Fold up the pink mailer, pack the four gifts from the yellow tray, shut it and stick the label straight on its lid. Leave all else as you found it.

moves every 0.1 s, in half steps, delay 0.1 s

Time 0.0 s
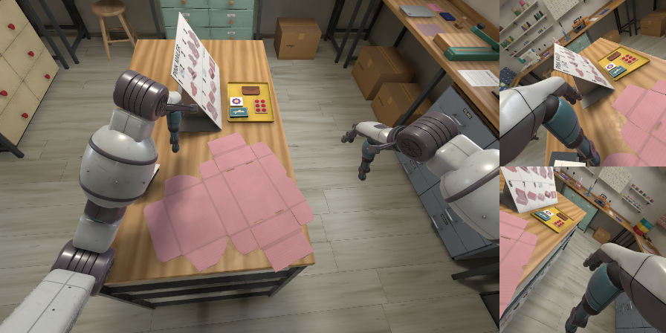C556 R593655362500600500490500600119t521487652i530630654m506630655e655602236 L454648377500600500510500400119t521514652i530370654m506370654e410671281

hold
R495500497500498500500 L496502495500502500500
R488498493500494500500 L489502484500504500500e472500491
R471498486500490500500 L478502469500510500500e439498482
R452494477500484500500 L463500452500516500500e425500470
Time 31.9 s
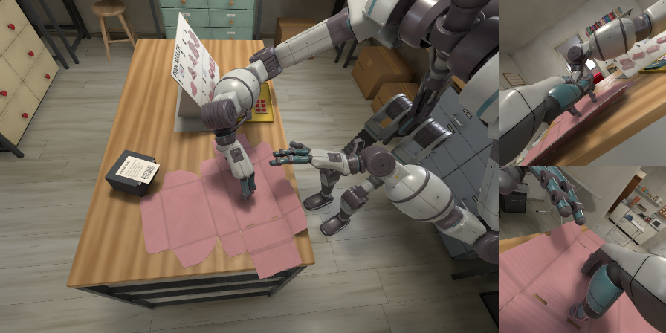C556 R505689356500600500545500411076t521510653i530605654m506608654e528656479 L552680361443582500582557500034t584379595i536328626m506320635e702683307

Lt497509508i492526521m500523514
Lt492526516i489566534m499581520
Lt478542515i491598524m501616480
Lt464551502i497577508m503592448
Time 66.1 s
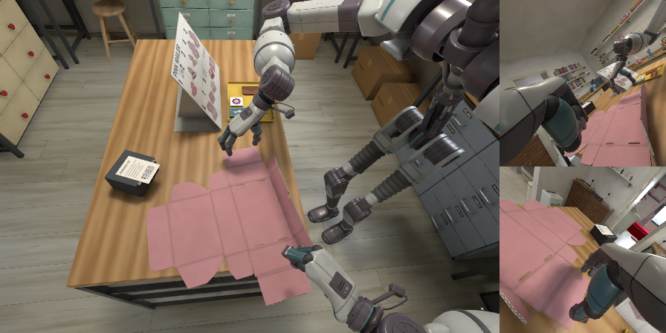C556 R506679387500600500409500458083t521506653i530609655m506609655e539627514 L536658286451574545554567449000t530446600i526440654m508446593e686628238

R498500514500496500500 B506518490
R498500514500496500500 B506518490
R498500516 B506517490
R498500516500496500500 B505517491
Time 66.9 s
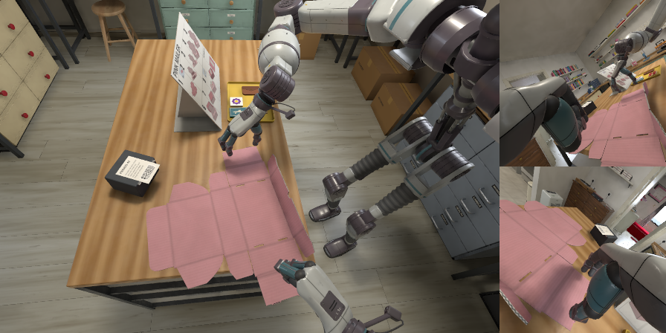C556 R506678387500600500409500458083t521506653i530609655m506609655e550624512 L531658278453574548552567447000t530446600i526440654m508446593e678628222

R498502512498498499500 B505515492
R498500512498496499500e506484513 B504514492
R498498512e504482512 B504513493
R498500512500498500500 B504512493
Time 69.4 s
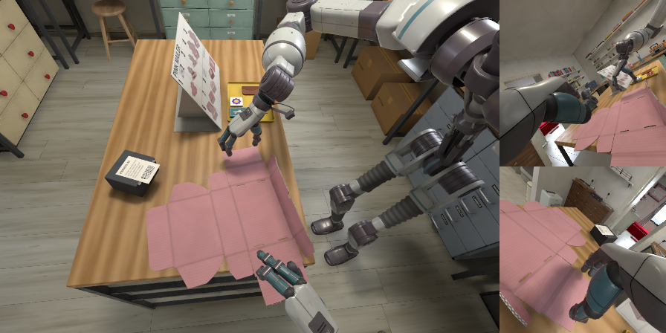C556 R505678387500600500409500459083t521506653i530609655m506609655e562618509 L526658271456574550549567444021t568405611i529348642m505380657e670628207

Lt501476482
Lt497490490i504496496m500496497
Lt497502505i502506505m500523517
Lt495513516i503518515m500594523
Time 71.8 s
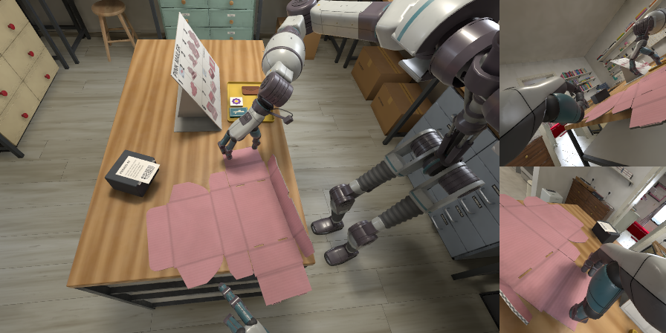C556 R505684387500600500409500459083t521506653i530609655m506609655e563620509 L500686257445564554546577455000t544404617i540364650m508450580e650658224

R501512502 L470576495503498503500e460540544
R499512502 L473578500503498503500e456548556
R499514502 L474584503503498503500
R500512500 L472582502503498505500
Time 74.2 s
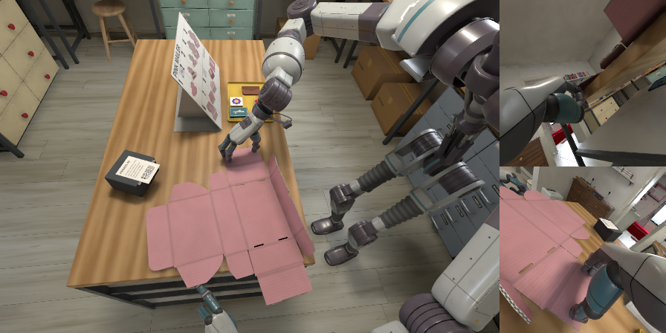C556 R505689387499600500409499459083t521506653i530609654m506610654e563622509 L480711266442557558541582460000t544404617i540364650m508450580e622673249

Ri501500501 L489458517507516504500i500500499
Rm500501502 L489460522507516504500e465480500
L490462526505516506500e469482499
Rt500499500m500500501 L492462527505518504500i500500501
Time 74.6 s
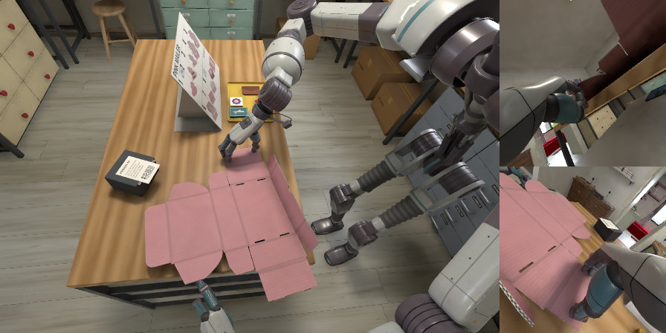C556 R505689387500600500409500459083t521506654i530610655m506609654e563622509 L479702269447553566534585459000t544404617i540365649m508450580e616670248

Rt500503500i500497500m500499500 L495464532504520501500i500501501
Rt500508500i500494500m500497500 L495460530502522501500i500499500
Rt500512500i499492500m500496500 L498462529500522500500
Rt500511500i500495500 L500462529498524499500
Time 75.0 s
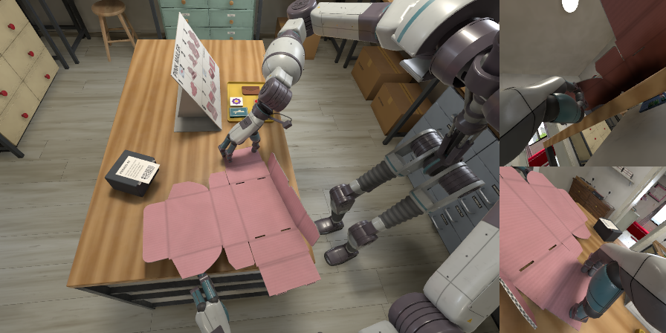C556 R505689387499600500409499459081t521506654i530607655m506609654e563622509 L478694275455550573527586457000t544404617i540365650m508450580e610666249

Rt500508500i500498500m500497500 L503462532498526499500
Rt500505500i500501500m500499500 L505462531497528497500
Rt500503500i500502500 L510468528495530496500
Rt500501500 L514468523493530496500
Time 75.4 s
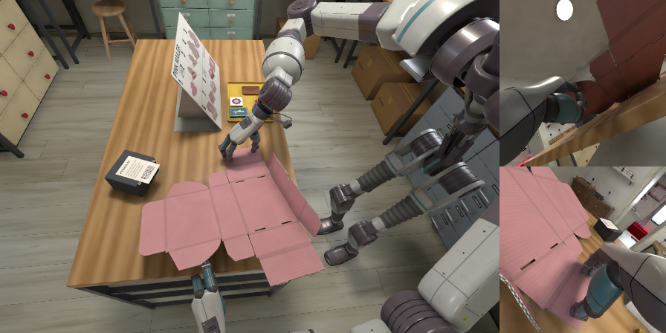C556 R506689387500600500409500459077t521509654i530605655m506609654e563622509 L480687282468551579519586452000t544404617i540364650m508450580e603661249

Ri500503500 L516466522492528498500e469464493
Rt501500500m500500501 L519470520490526497500i501499499e478468489
Rt500499500 L521474519487522496500e488474484
Ri500504500m500501500 L521482515487518496500
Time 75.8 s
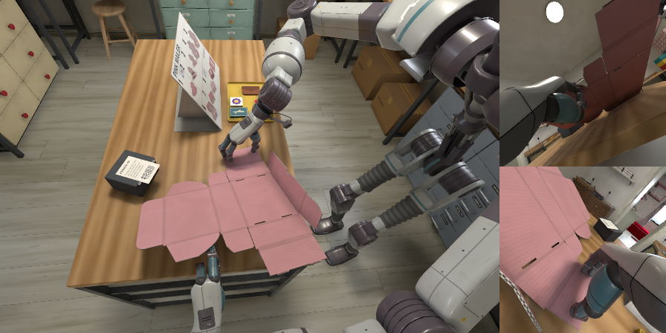C556 R506689387500600500409499459077t521509653i530605655m506609654e563622509 L484680286484556581510583445000t544404617i540364650m508450580e597655248

L516488509490512499500
L508494507494508498500i500499500
hold
Rt500499500 L499498502
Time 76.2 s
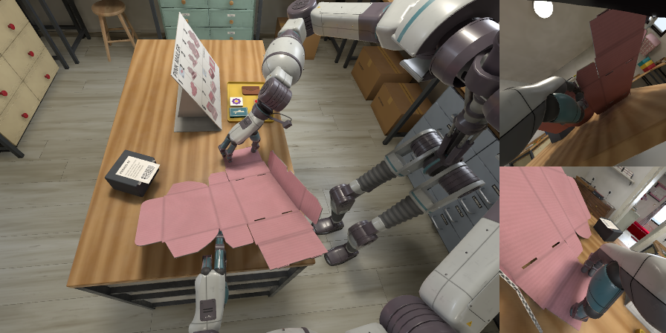C556 R506689387500600500409500459079t521509653i530608655m506609654e563622509 L488678288492562578506578438000t544404617i541364649m508450580e597652246

hold
Li500499500
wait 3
L498500501
hold
hold
L498502501
hold
hold
L500510500
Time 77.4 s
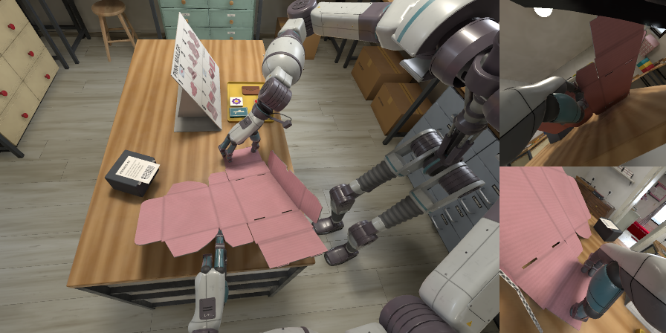C556 R506689387500600500409500459079t521509653i530608655m506609654e563622509 L488677289493563578506578438000t544404617i540364650m508450580e597652246

L504518501498500499500
L508530500
L511534499496502501500
L511540499i500499499
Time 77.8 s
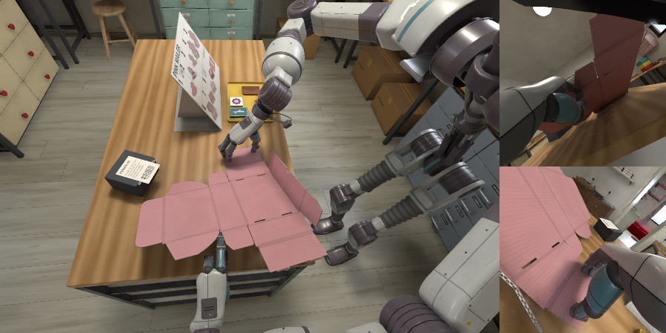C556 R506689387500600500409500459079t521508653i530608655m506609654e563622509 L489680289493563577506577437000t544404617i540364650m508450580e598653246

L509540498496502501500
L506542500496504499500
L504540501496504499500
L503540505496504499500e489498507
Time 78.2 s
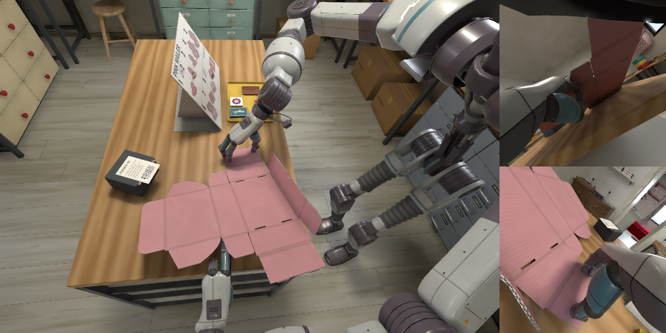C556 R506689387500600500409500459079t521509653i530608655m506609654e563622509 L492688288494565576505576435000t544404617i540363649m508450580e598655247

L505540504496504499500i499501500
R501512502 L503532503
R501506502 L502526501498502499500
R501496502 L502516501498502499500i500501501
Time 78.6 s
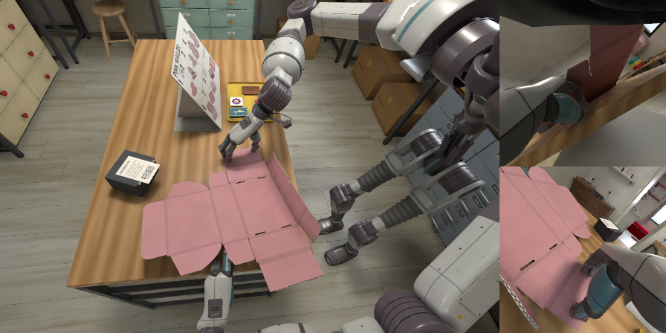C556 R506689387500600500409500459079t521509653i530608655m506609654e563622509 L493695289496566575503575434000t544404617i539364649m508450580e596655249

R502482501
R501462498t500498500i500501500
R502450494 Li501499500
R508450486501492502500e490480499 L500500500
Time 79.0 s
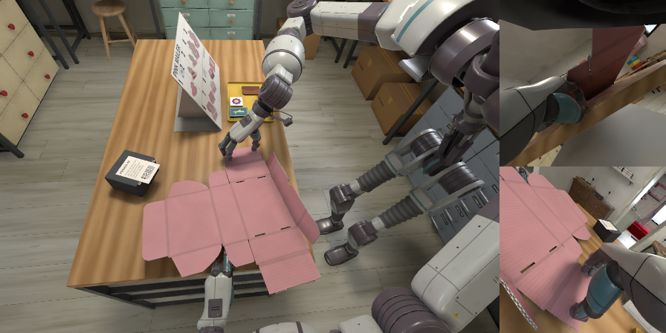C556 R506686387500600500409500459081t521508653i530609655m506609654e563621509 L493697289497567574503575433000t544404617i539365650m508450580e595655250

R516458475504482507500
R520470466505474512500
R522480461507470512500
R523486457507468512500 Li500499499
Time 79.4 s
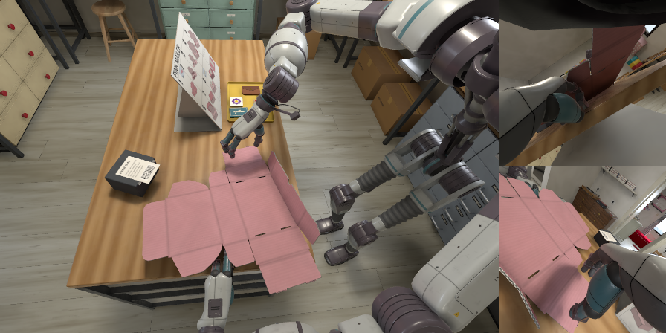C556 R508677383495600502414496450082t521507653i530609655m506609654e561619508 L493697289497567574503574433000t544404617i540364650m508450580e595655250

R523486457507468512500
R523488457505468512500
R523486457505470512500
R523486457507470512500
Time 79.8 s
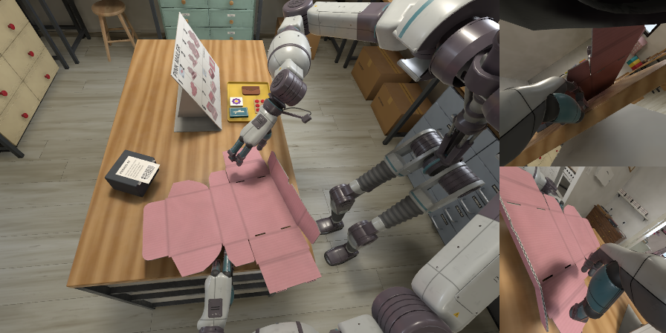C556 R512674375485599504427492432082t521507653i530609655m506609654e558620505 L493697289497567574503574433000t544404617i540364649m508450580e595655250

R523484457506468514500e477500479
R521486456504468514500
R521488458505470512500
R522492454507470512500
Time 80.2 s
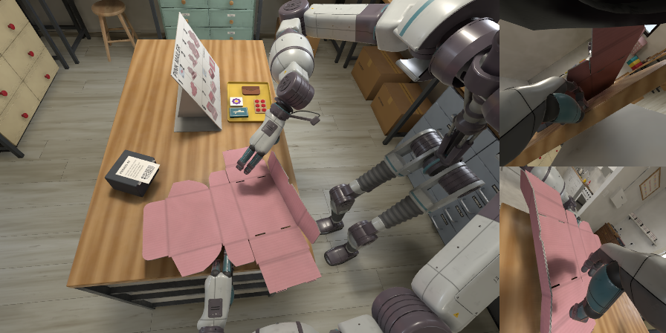C556 R516671366475597504445489418082t521507653i530609655m506609654e554621501 L493698289497567574503574433000t544404617i540364649m508450580e595655250

R523496451507468512500
R523504444505468512500 Li500500501
R522508442505468512500
R520510441507470512500e469512455
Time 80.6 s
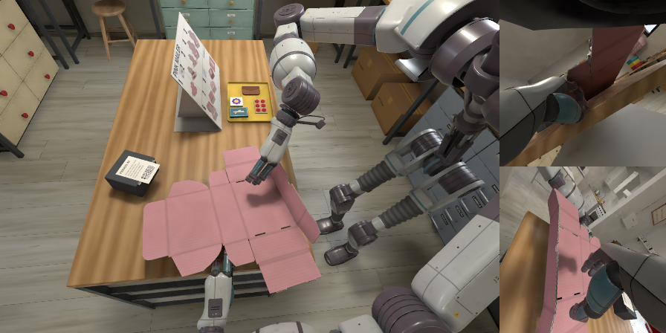C556 R520670356466594502465489407082t521507653i530609655m506609654e549624494 L493697289497567574503574433000t544404617i540363649m508450580e595655250

R520508441507470512500e469508455
R520508441505468512500e469506455
R520508441505468512500e470508455
R517510443504468514500e471508456 Li500500499
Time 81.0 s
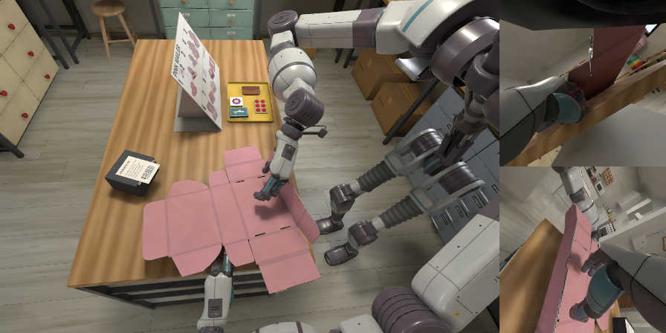C556 R524671344458591498486491401082t521507653i530609655m506609654e543626485 L493697289497567574503574433000t544404617i540364650m508450580e595655250

R515514448504470514500e477506458
R513532464504480507500 Li500498499
R510548482501490502500 Li500499499
R506560495
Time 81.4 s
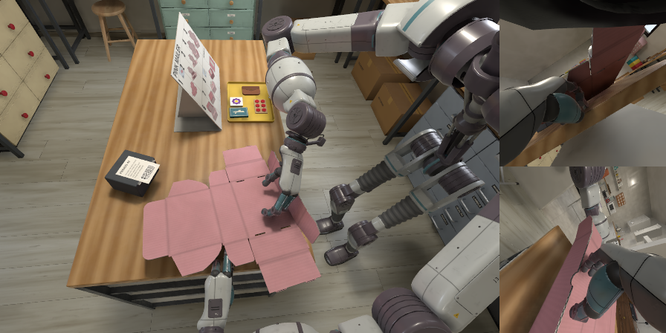C556 R527674334451587492506495400082t521507653i530609655m506609654e538628477 L493697289497567574503574433000t544404617i540364650m508450580e595655250

R504560501
R502550501
R500542500 Li499500500
R499536502502500501500
